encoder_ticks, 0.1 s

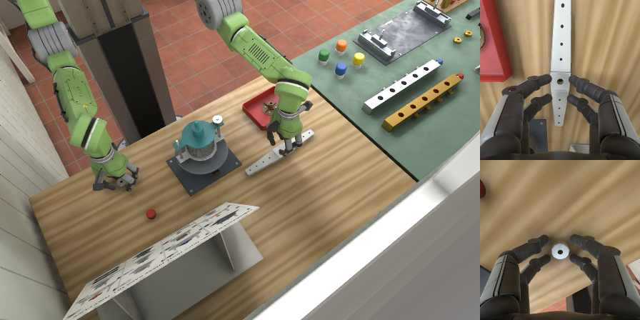R joints 7 -26 60 57 144 110 -93, 434 -242 15, 0 0 -100, -64 -77 0, 31, tips 19 -24 146, 18 23 147, -18 24 146, -18 -24 147. L joints 2 29 24 35 146 106 -36, 624 216 52, 0 0 -100, 100 0 0, 26, tips 18 21 147, 18 -21 147, -18 -21 147, -18 20 147. Torso joints 844. Base. Camera 1019 -218 901, -43 30 -85, 58 82 0
2131,1749,2731,2694,3691,3302,990,31,19,-24,146,18,23,147,-18,24,146,-18,-24,147,2071,2376,2326,2443,3713,3259,1644,26,18,21,147,18,-21,147,-18,-21,147,-18,20,147,844,0,0,2048

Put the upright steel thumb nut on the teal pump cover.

2131,1750,2731,2694,3691,3301,990,24,19,-20,146,18,19,147,-18,19,146,-18,-19,147,2071,2376,2326,2443,3713,3259,1644,26,19,20,147,18,-21,147,-18,-20,147,-18,20,147,844,0,0,2048
